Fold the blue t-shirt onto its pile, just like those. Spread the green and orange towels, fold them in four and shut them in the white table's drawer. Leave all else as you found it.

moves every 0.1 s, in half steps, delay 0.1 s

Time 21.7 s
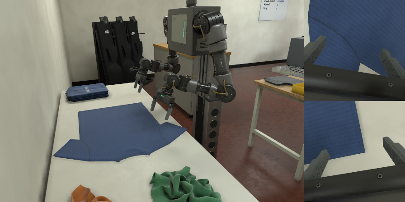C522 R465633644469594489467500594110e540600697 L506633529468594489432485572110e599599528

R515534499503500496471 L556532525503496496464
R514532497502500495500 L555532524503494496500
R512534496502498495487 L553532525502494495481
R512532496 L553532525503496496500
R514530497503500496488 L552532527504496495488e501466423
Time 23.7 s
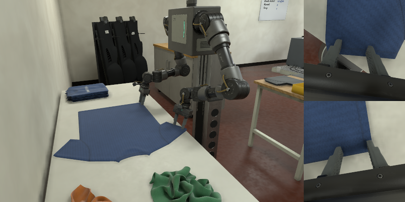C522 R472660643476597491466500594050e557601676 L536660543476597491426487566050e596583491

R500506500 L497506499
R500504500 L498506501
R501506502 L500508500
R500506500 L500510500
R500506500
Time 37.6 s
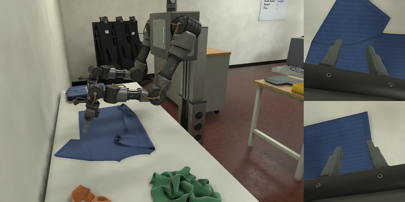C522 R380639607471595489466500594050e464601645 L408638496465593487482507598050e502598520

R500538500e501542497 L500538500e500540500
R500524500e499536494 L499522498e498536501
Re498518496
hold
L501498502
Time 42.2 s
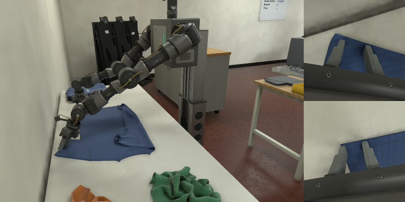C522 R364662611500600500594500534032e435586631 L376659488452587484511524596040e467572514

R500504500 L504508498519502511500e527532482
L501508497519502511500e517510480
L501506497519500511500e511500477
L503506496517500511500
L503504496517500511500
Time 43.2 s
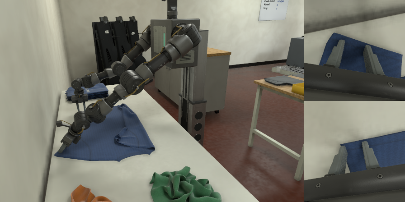C522 R364662611500600500594500534032e435586631 L377660487439579507511500599040e472576505

L500502500500500500500
hold
hold
R503506501500500500496 L500500500500500500495
R504506503500500500490 L500500500500500500490
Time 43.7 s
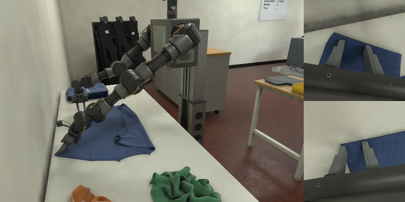C522 R363662611500600500594500534032e434585631 L377661487439579507511500599040e472576506

R505506502500500500490
R505506502500500500490 L499500498500500500493e500502504
R505506502 Le502506508
R505506502500500500495 L498502501500500500496
R506506504
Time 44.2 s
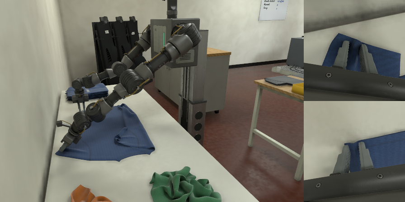C522 R364662611500600500594500533015e436587632 L377660487439579507511500599019e472576506

R506506504500500500496 L500502500500500500494
L500500500
R505506502499500498497 L500500500500500500496
hold
R505506502500498500497 L498500501500500500497
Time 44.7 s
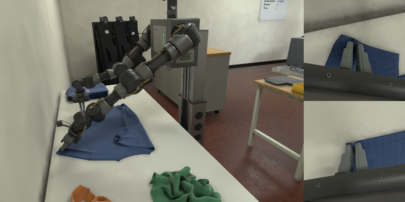C522 R365662611500600500594500533007e437588632 L377660487439579507512500599008e472575506

hold
R505506502
R505506502 L500502500
R506506504
hold
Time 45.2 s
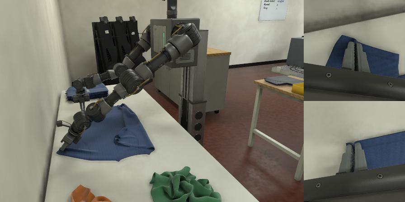C522 R366662612499600500594501534005e438590632 L377661487439579507512500599003e472575506

hold
hold
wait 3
Re501504511
Re500506518
Re500506518 Le500498496
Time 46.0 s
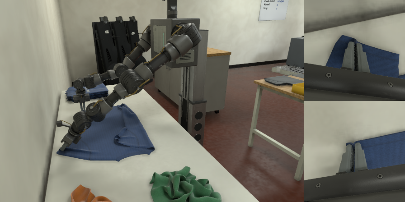C522 R366662612499600500594501534005e439590633 L377661487439579508512499599003e472576506

R503502501 L500496487498496501500e512514496
R503496501499502503500 L503484487498494501500e537554510
R503488501497502508500 L504470507501496502500e548574523
R505482502497500511500 L508462521502498504500
R506478504496500513500 L516452514502494504500
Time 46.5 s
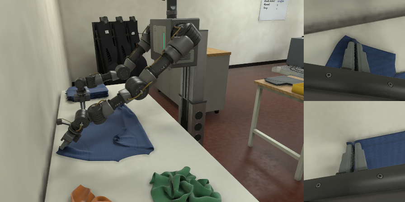C522 R366661612497600499594503533005e441594636 L377658486438579505509500600003e478584509

R510478506496500513500 L526446511500492504500
R514478506496500513500 L532444510500492504500
R516476505494500514500 L541448510500492504500
R519476506494500514500 L548452514500492504500
R522478507496500513500 L555458519501492506500
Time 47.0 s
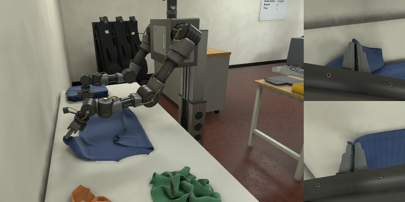C522 R370654613483598494593518533005e452603640 L385643490435576501502500600003e490599518

R524482508497500515500 L560460521501490506500
R525484510495500516500 L567464522500490504500
R526486511494500514500 L572468522499492503500
R528486511496500513500 L577474524500492504500
R531488511496500513500 L580478524500492504500
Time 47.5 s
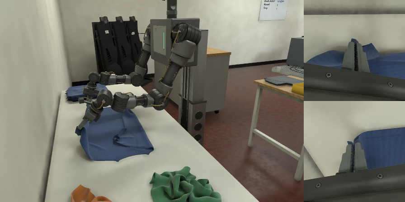C522 R376649615470595489589532532005e464610644 L402633496432573496494500600003e504609531

R531490511494500514500 L583482527500492504500e565526548
R531492513494500514500 L585486531500492504500e575526533
R531494513497500515500 L587494530499490503500
R531496511497500515500e557516523 L588498527499490503500e588518527
R531498511495500516500e558514517 L589500529500492504500e593514524
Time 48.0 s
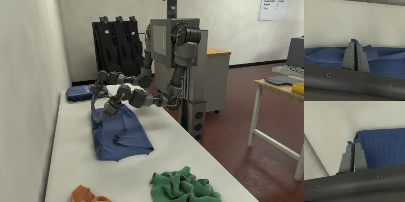C522 R384647619458590485584544530005e478616649 L424629504430571490486500599003e523616543

R531500513494500514500e562512511 L584504529500492504500e601510522
R532502510494500514500e561510505 L580512529500492504500e607504524
R530504510494500514500e560508503 L578518525500492504500e604496537
R527504509495500516500e558504504 L574520523499492503500e593488554
R525506510497500515500e556504509 L570524523497492504500e590482553
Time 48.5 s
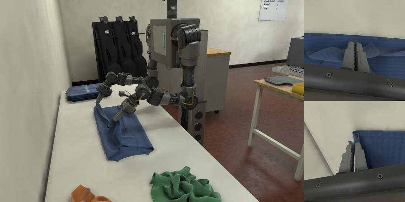C522 R392647621448583481578556528005e494619652 L444631511428568485480499598003e549618550

R525508510496500513500e555502510 L565528523497492504500e587478543
R522510509494500514500 L565534521497490504500e585476531
R519508506496500513500 L551530517500492504500e571478516
R511506503497500508500 L529518508e540488504
L508506503e512496501
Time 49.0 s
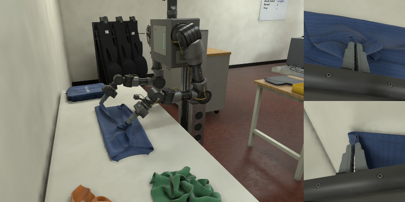C522 R398649624437574477570567525005e507619653 L461639517427565479472500596003e571613559

Le501500502
hold
hold
hold
R502498499
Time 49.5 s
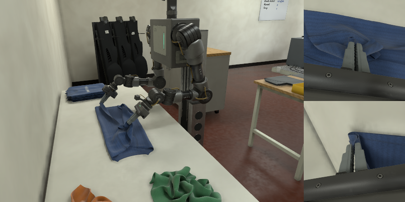C522 R398650624437574477570567525005e508619654 L462639518427565479472499596003e573612559

hold
hold
hold
hold
Le504502487
Le517506449
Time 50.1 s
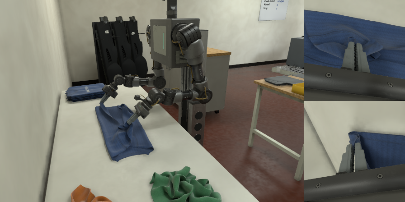C522 R398649624437574477570567525005e508619654 L462639517427565479472499596003e573612559

L499500498e523508417
Le520506402
L500500500e514502399
Le505500399
Le497498401
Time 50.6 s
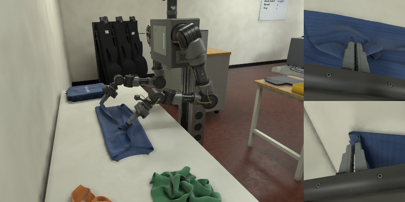C522 R398649624437574477570567525005e508619654 L462639517427565479472499596003e577614540

Le488496403
L500500500e480492404
Le474490410
Le467486413
Le461486419
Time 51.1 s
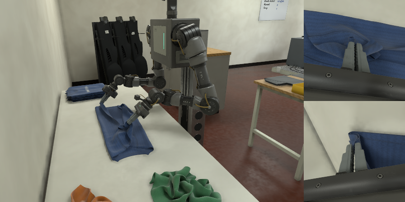C522 R398649624437574477570567525005e508619654 L461639518427565479472499596003e574612514

L495496498499500498500e456486431
L481480494501502497500e454494458
L468466490501502497500e454502481
L463458490500502496500e450508490
L462454488500502496500e450506494
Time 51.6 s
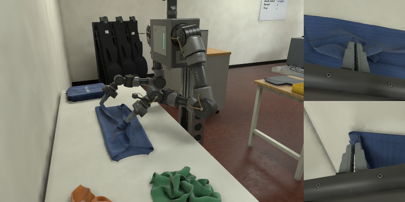C522 R398649624437574477570567525005e508619654 L458635516428566480473500596003e563610500

L462456488502504495500e445498481
L462462488e447490462
L470474490e459482451
L479488495e477478451
L480490497500502500500e493478459
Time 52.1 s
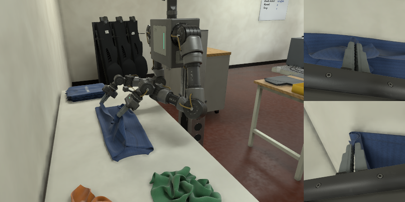C522 R398649624437574477570567525005e508619654 L449626513429568482475500597003e550609493

L483490497e503480467
L484490499502502499500e503490480
L481490503e503506510
L486494498501502497500e501524538
L487496496499502498500e488538569
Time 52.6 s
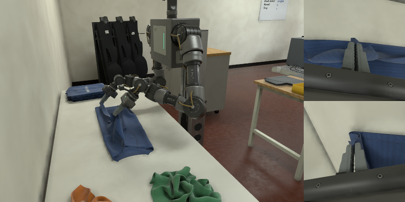C522 R398649624437574477570567525005e508619654 L443623512429568483476500597003e549605487

L486496494501502497500e468548591
L481496494e450542600
L480498492501502497500e438530590
L479498495501504497500e432520573
L476494492e423506552
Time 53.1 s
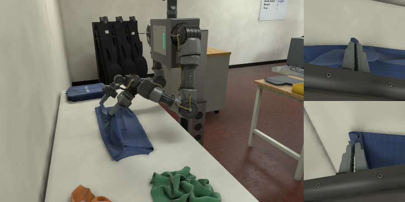C522 R398649624437574477570567525005e508619654 L439621510430569484477499597003e540614508

L464488491499504498500e424480478
L459488490500504496500e434448388
L459494481e457438372
L460504475500502496500e479458419
L458506479501504497500
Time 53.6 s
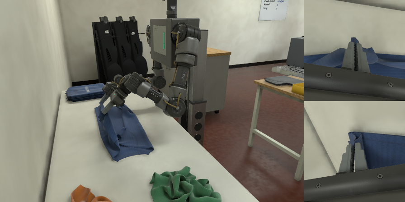C522 R398649624437574477570567525005e508619654 L431618508430570486480500598003e523607497

L455504482501506497500
L452504484
L449506483499504498500
L454512485500504500500
L461518486500504500500
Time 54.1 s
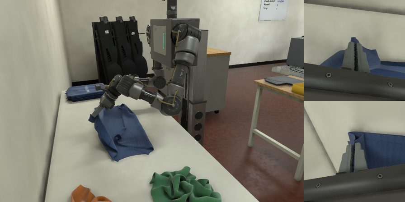C522 R398649624437574477570567525005e508619654 L417620502432572488483500598003e518603491

L467524488500506500500e499500498
L469526487498506501500e501498497
L487520496499502503500e511500495
L518506504499498503500e527508495
L543498514499496503500
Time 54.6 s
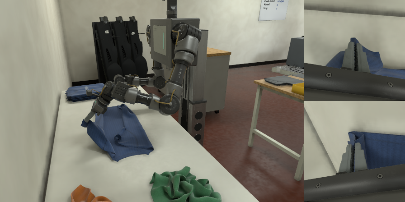C522 R398649624437574477570567525005e508619654 L409625499432572491486499599003e517602490

L549494517497494504500
L548494518498494505500
L547496517500494504500
L545502513499494503500
L545510513499492503500
